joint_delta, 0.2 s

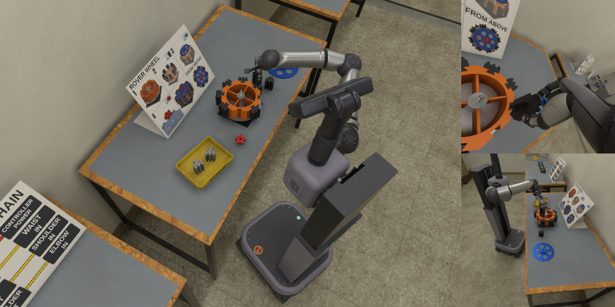R joints 123 48 72 106 -104 -87 85, 531 -165 1005, 0 1 -100, 87 -49 0, 24, tips 13 13 104, 13 63 105, 5 37 53, -8 36 47. Torso joints 686. Base. Camera -202 561 2104, 39 -31 -87, -61 -79 1

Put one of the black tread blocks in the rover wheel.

R505506480588499436658484t501517497i502483496m500500500r500499501 B500500500
